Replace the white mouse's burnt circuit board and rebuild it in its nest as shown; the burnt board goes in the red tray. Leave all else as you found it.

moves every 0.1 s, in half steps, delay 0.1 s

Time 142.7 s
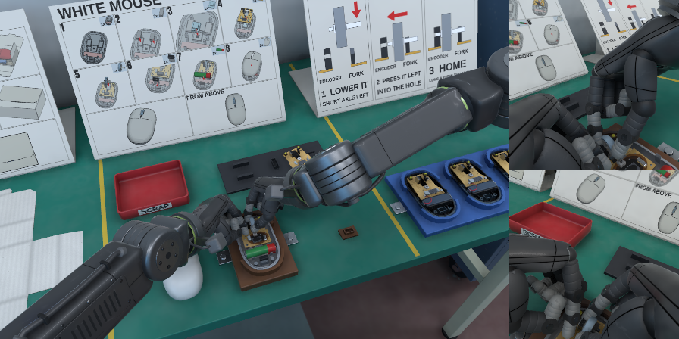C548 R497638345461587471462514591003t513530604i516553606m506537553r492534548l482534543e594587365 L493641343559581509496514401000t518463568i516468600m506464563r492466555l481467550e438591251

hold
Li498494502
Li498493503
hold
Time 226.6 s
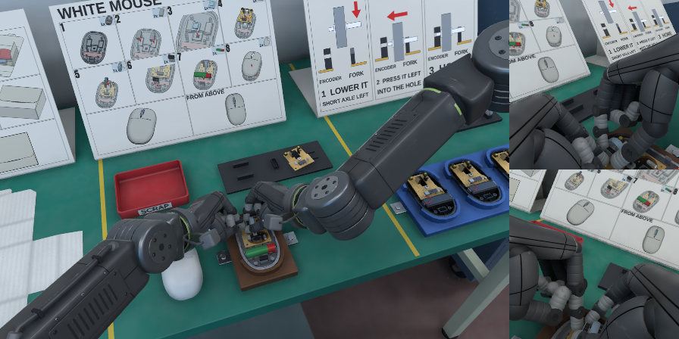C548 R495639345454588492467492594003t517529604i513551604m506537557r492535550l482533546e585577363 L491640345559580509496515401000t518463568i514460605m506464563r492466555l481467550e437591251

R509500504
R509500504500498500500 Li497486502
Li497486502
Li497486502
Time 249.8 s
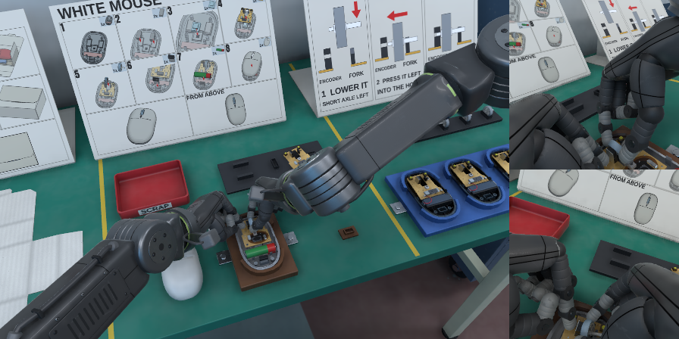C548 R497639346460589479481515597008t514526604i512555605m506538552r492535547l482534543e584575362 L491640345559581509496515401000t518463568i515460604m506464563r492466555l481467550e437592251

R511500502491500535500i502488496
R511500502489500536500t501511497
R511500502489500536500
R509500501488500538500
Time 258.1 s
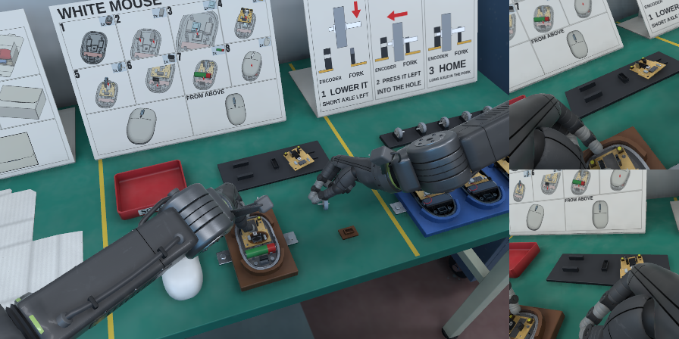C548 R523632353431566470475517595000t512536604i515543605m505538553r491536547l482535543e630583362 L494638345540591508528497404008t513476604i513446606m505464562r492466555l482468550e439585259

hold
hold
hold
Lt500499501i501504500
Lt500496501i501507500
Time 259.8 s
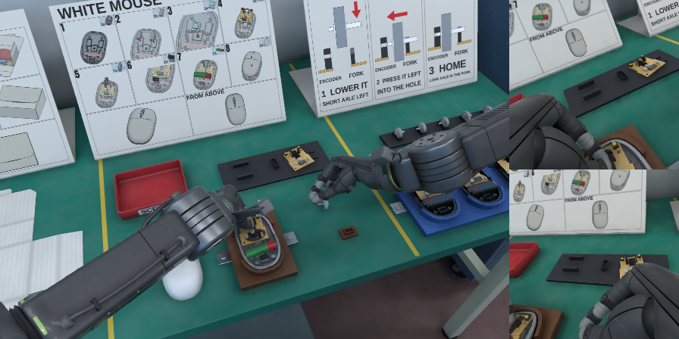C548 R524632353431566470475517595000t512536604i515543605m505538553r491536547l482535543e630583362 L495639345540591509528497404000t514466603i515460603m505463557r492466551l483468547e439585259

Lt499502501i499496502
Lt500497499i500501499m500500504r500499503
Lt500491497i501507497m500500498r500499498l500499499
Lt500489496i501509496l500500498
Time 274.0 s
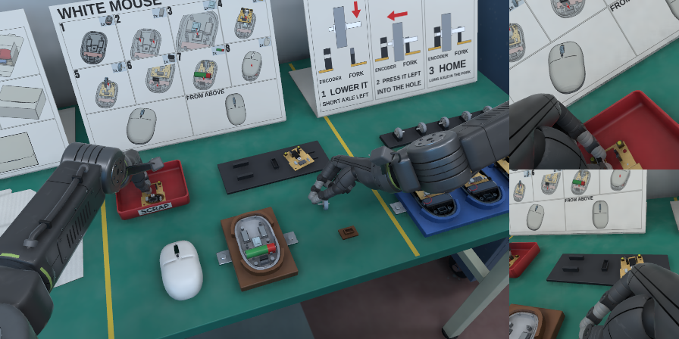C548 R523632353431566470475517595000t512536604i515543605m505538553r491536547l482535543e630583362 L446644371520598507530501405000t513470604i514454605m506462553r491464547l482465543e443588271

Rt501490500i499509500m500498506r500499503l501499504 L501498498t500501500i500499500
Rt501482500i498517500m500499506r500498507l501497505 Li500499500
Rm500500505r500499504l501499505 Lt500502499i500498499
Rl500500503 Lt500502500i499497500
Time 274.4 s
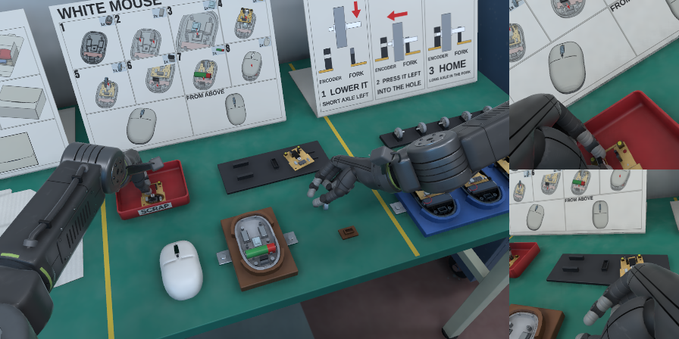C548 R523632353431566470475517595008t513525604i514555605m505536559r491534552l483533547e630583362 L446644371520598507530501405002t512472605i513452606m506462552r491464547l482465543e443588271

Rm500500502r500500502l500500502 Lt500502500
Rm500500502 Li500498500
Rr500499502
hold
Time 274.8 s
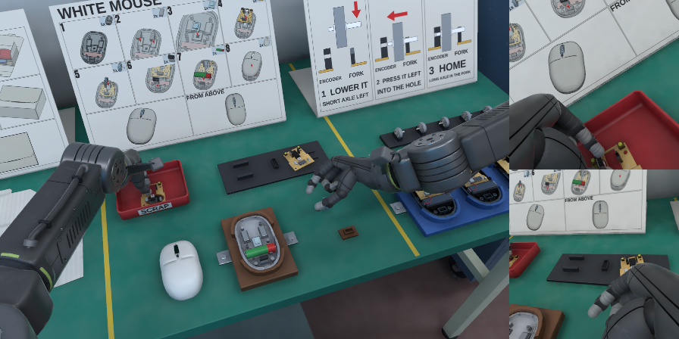C548 R523632353431566470475517595018t513518604i513561605m505536561r491534554l482533550e630583362 L446644371520598507530501405005t512474604i513450606m506462552r491464547l482465543e443588271

Rm500500501r500500501
L501496498
L501494498
L501486498i499499500m500500501r500500501l500500501
R504498498 L501480498t500499500m500501504l500500502
R516498499 L503474499i500499500m500501503r500502505l501502503
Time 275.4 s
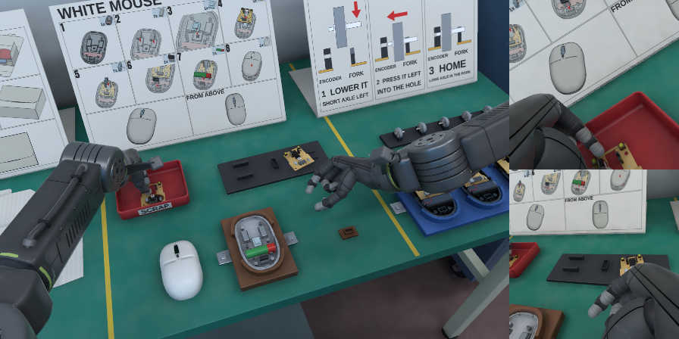C548 R523632353431566470475517595018t513518604i513561605m505536562r491534555l482533550e630583362 L446643371520598507530501405006t512474604i513449605m506462553r491464547l482465543e443587271

R528498498 L507472500m500501506r500501503l501502504
R538500495 L525470505m500500504l500501502
R541500494 L545468509r500500502l500500502
R542500495 L558466511m500500502
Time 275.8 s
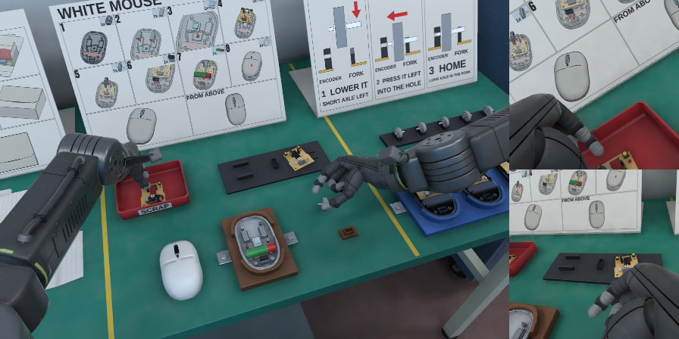C548 R527632353431566470475517595018t513518604i513561605m505536562r491534555l482533550e634584361 L447639372520598507530501405005t512473604i513448605m506464559r491466551l482467547e443586271

R541500497 L566468514
R541500497 L575480515499496497500m500500502r500500502l500500501
R541500497 L586490520499494494500l500500501e519488535
R543500498 L592498522500490493500m500500502r500500502l500500501
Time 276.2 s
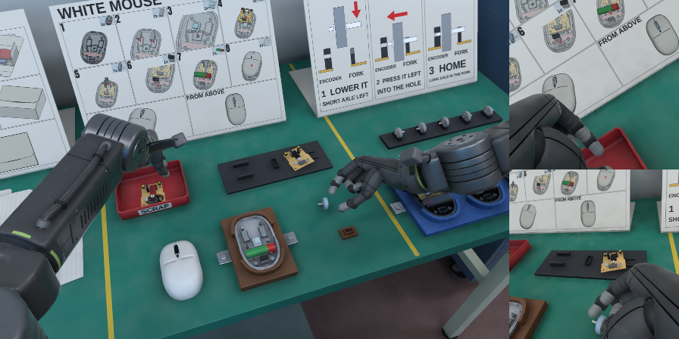C548 R534632352431566470475517595018t513518604i513561605m505536562r491534555l482533550e642584357 L457634374520598507531501405005t512473604i513448605m506464561r492466553l482467548e444583274

R540500498 L595498521500490493500l500500501
R527500499 L595500521500490493500l500500501
L596498523500490493500
L595498524500490493500e535498551
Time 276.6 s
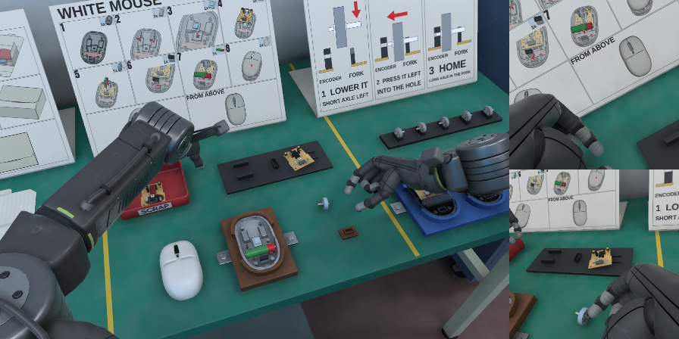C548 R540632353431566470475517595018t513518604i513561605m505536562r491534555l482533550e649584353 L473634378524597508536499407005t512473604i513448605m506464562r492466555l482467549e448582281

L595498524500490493500
L593498523501490491500
L593500523500490490500e545500551
L593500523500490490500
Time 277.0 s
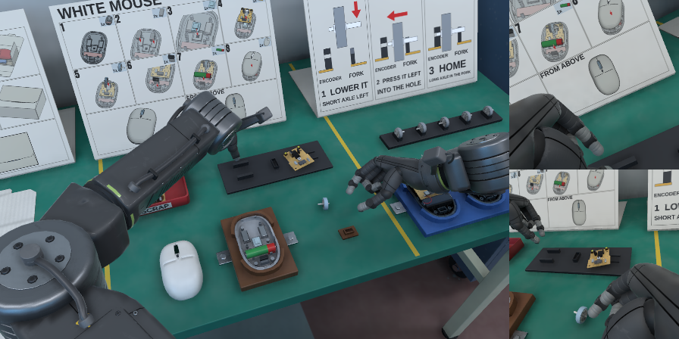C548 R541632353431566470475517595018t513518604i513561605m505536562r491534555l482533550e650584353 L489634383527596510542497409005t512473604i513448605m506464563r492466555l482467550e454582289

L591502524500490493500
L581504520
L568510518
L560514515
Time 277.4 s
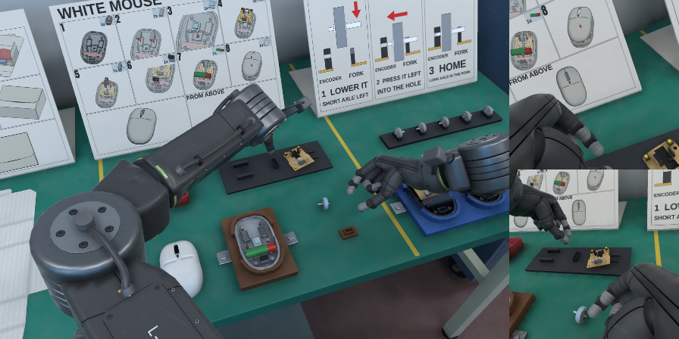C548 R541632353431566470475517595018t513518604i513561605m505536562r491534555l482533550e650585353 L505634387531594511547495412005t512473604i513448605m506464563r492466555l482467550e462582297

L553516515
L538516509
L519516504
L507516497
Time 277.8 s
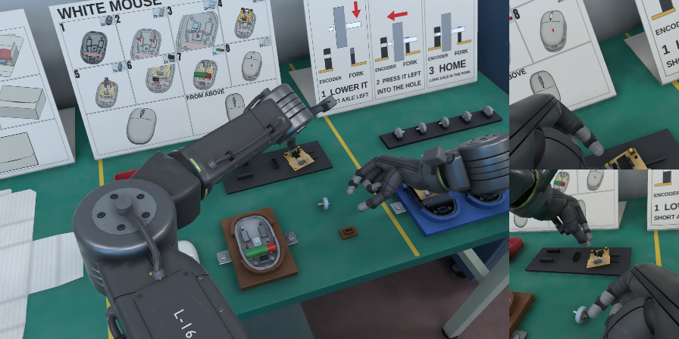C548 R541632353431566470475517595018t513518604i513561605m505536562r491534555l482533550e650585353 L515637390531594511547495412005t512473604i513448605m506464563r492466555l482467550e468585302

L501516496
L501510496
hold
L499500497
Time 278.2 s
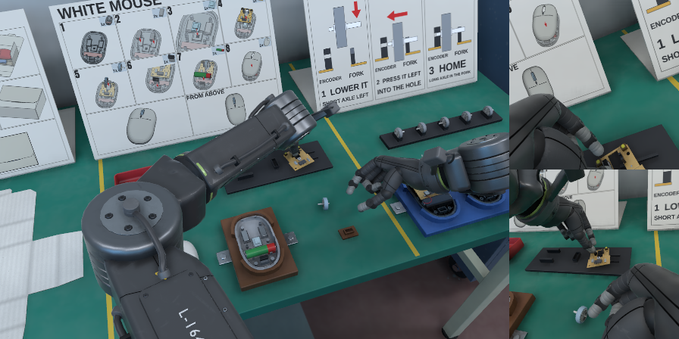C548 R541632353431566470475517595018t513518604i513561605m505536562r491534555l482533550e650585353 L515640390531594511547495412005t512473604i513448605m506464563r492466555l482467550e469586303

hold
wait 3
R499498494
L498498496
hold
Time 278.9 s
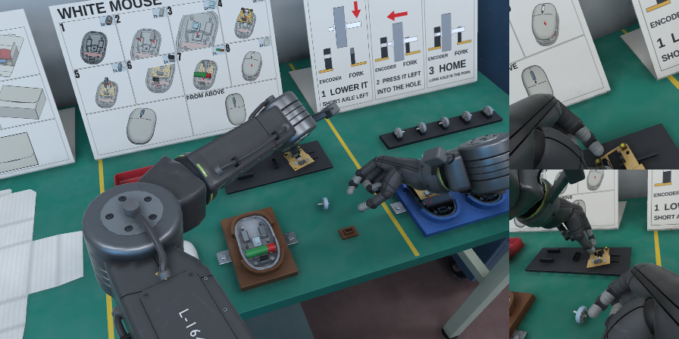C548 R541632352431566470475517595018t513518604i513561605m505536562r491534555l482533550e650585353 L515640390531594511547495412005t512473604i513448605m506464563r492466555l482467550e469586303

R498498496
hold
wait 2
L500500500
L500502500e505496503
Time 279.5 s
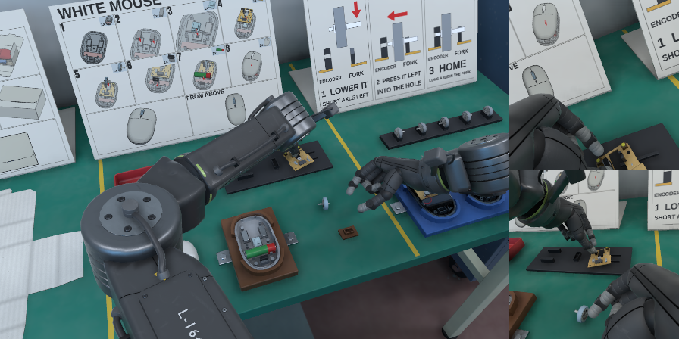C548 R541632352431566470475517595018t513518604i513561605m505536562r491534555l482533550e650585353 L515640390531594511547495412005t512473604i513448605m506464563r492466555l482467550e469586303

L501506503
hold
L500504500
hold
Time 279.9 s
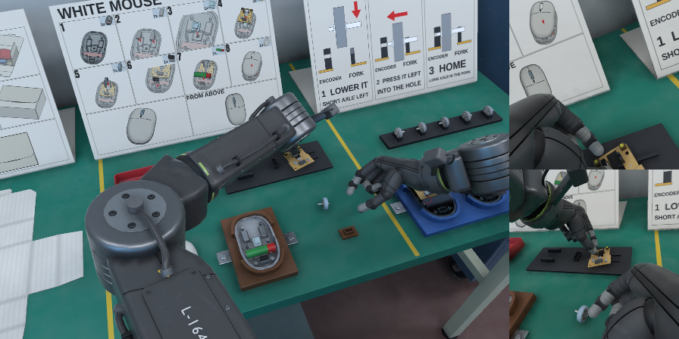C548 R541632352431566470475518595018t513518604i513561605m505536562r491534555l482533550e650584353 L515641391531594511547495412005t512473604i513448605m506464563r492466555l482467550e470586303

hold
L498498499
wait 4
L499500497
L502502497
L502504497
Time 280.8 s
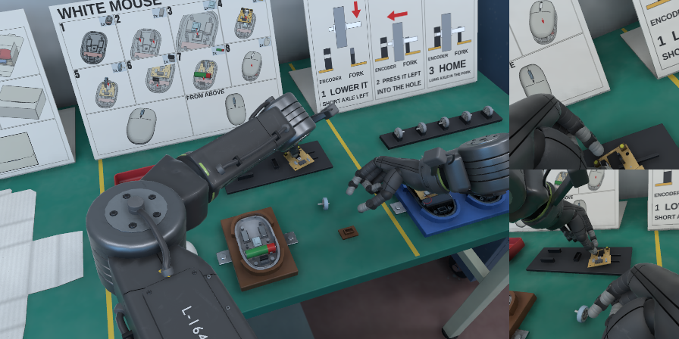C548 R541632352431566470475517595018t513518604i513561605m505536562r491534555l482533550e650584353 L515641391531594511547495412005t512473604i513448605m506464563r492466555l482467550e470586303

L502504497
L499504497
L499504497
hold
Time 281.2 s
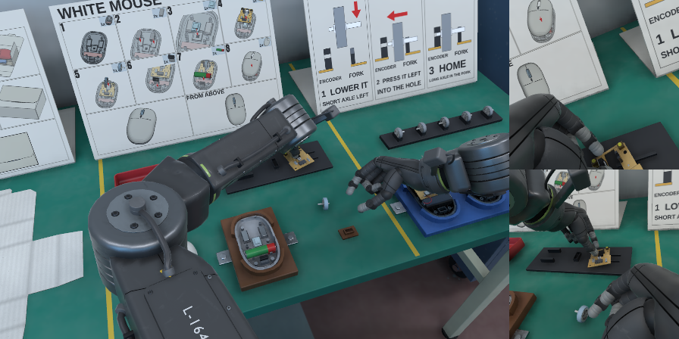C548 R541632352431566470475517595018t513518604i513561605m505536562r491534555l482533550e650584353 L516642391531594511547495412005t512473604i513448605m506464563r492466555l482467550e470587303

hold
L499500497
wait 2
L499500497t500495500i500505500
L499502497
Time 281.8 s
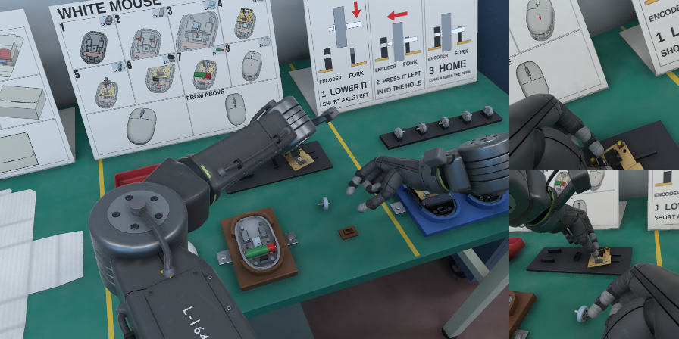C548 R541632352431566470475517595018t513518604i513561605m505536562r491534555l482533550e650584353 L516643391531594511547495412005t512473604i513448605m506464563r492466555l482467550e470587303

Li500506500
Lt500499499i500502499
Lt501495498i501507497m500500499r500500499
Lt501491497i502510496m500500497r500500497l501500498
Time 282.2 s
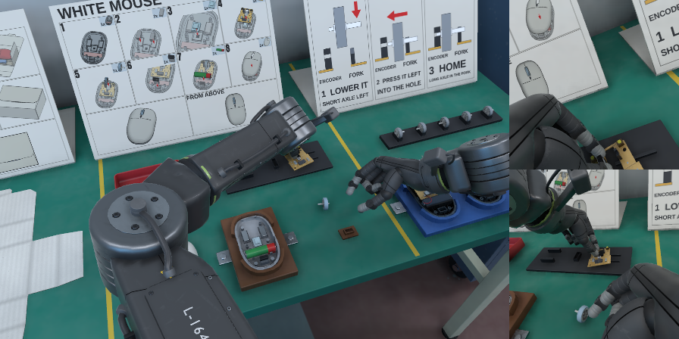C548 R541632352431566470475517595018t513518604i513561605m505536562r491534555l482533550e650584353 L516643391531594511547495412000t512471605i513452606m506464563r492466555l482467550e470587303

hold
Lm500500497
Li501508497m500500497r500500498l500500498
Lr500500498
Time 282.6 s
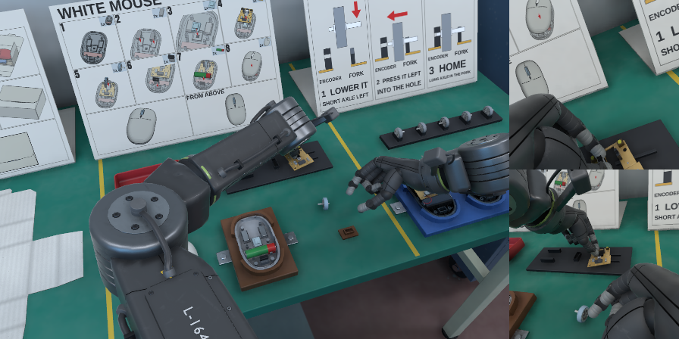C548 R541632352431566470475517595018t513518604i513561605m505536562r491534555l482533550e650584353 L516643391531594511547495412000t513470604i514453605m506463559r492466553l483467548e470587303

Lm500500497r500500498l500500498
hold
Lm500500497r500500498l501499498
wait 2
L499490497m500499498r500499498l500499499
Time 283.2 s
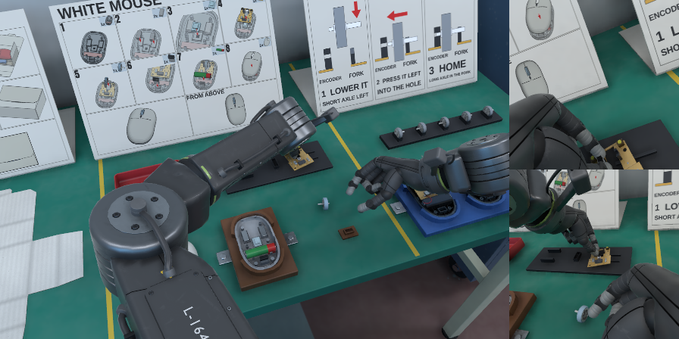C548 R541632352431566470475517595018t513518604i513561605m505536562r491534555l482533550e650584353 L516643391531594511547495412000t513470604i513453605m506463554r492466549l483466544e470587303

L499482497
L499476497
L498474496
L491472484
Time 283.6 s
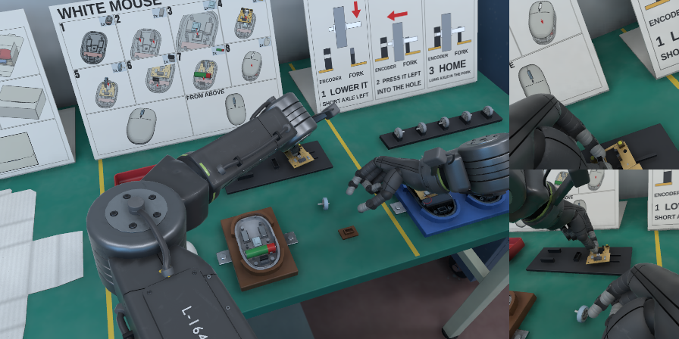C548 R541632352431566470475517595018t513518604i513561605m505536562r491534555l482533550e650584353 L516641391531594511547495412000t513470604i513453605m506462553r492465548l482465543e470586303

L483468471
L478464461
L476466454
L474474446499504502500e459476464
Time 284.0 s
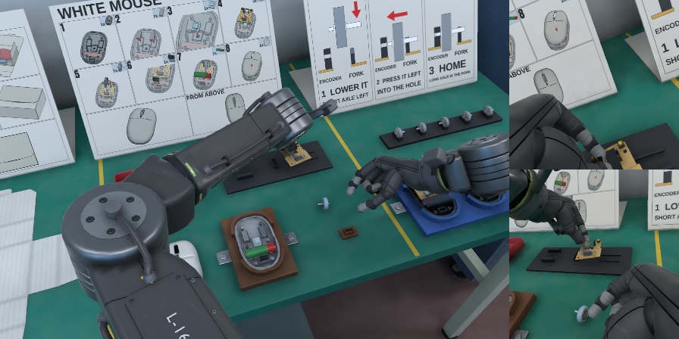C548 R541632352431566470475518595018t513518604i513561605m505536562r491534555l482533550e650584353 L513636387531594512547495412000t513470604i514453605m506462553r492465548l482465543e466584301

L472484435499508504500
L467492424499510509500
L464494419499510509500
L464494419499510509500
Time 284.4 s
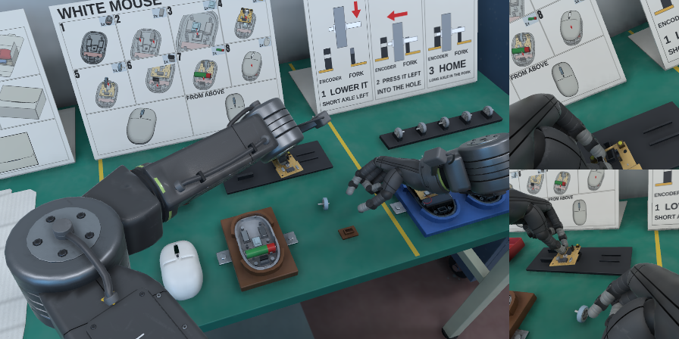C548 R541632352431566470475518595018t513518604i513561605m505536562r491534555l482533550e650584353 L508633376528595511544497410000t513470604i514453605m506462553r492465548l482465543e458580293

L465496420499510509500
L465496420499510509500e457488439
L466496418499510509500
L466496418499510509500
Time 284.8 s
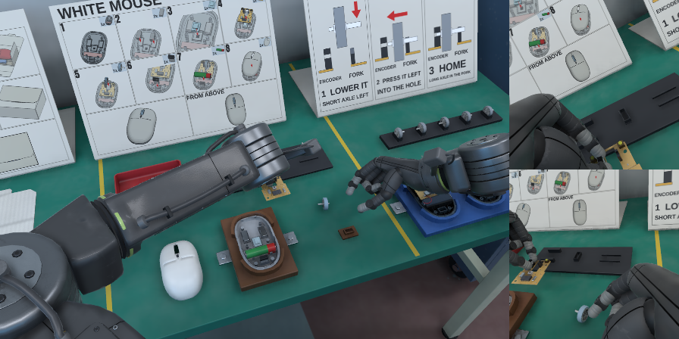C548 R541632352431566470475518595018t513518604i513561605m505536562r491534555l482533550e650584353 L502632363524597510539499408000t513470604i514453605m506462553r492465548l482465543e450579283

L467498421499510509500
L472502435
L478506448
L484508460499502502500
